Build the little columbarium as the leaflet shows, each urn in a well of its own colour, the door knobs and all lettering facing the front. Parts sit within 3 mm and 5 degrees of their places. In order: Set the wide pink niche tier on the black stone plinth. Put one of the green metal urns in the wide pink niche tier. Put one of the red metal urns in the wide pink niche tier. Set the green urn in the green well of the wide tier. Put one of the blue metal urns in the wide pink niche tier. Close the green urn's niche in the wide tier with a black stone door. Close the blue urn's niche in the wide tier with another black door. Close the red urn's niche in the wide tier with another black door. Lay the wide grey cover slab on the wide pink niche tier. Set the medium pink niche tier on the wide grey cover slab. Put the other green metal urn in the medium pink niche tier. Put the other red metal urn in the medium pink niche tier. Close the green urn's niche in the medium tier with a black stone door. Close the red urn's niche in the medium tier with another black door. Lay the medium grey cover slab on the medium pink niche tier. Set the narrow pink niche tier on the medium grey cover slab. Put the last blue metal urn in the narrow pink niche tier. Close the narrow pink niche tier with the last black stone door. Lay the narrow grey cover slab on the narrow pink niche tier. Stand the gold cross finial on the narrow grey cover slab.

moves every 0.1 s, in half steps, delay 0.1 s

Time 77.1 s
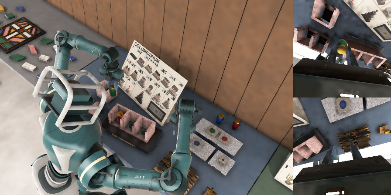C549 R549779434500600500570500429045e534742363 L469778506500600500591500458028e406736548

L557502445500504500500
L557500447
L557498447498504498500
L557498447e562482461
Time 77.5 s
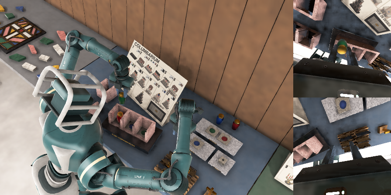C549 R549779434500600500570500429045e534742363 L481778494499600500590500456028e422730542

L555498447500504500500
L555500445500504500500
L557500443500504498500
L555500445500504498500e557492451
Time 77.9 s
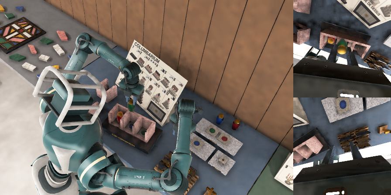C549 R549779434500600500570500429045e534742363 L494778482500600500588500453028e436727533

L553500445500504500500
L551500447500504500500
L547500450
L534500464498502498500
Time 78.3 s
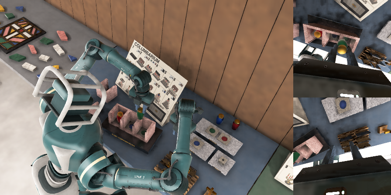C549 R549779434500600500570500429045e534742363 L505778470499600500587501450028e449727522

L521502479
L511506491
L502514496
L500528498e502502500
